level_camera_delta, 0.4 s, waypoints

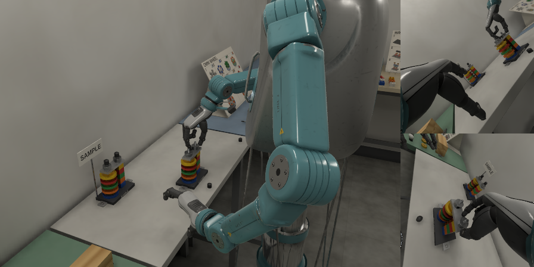R -20 583 1111, 0 100 0, -92 0 -38, 17, tips 6 24 124, 24 67 126, 6 45 70. L -57 628 782, -41 77 49, 49 64 -59, 96, tips 15 12 123, 21 -106 124, 4 -106 125. Base. Camera 710, 0 44 90, 100 0 0

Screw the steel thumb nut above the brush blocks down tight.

R500499500499500500483t499516500i503485498m500500499 L500500500500498500500 B500500500
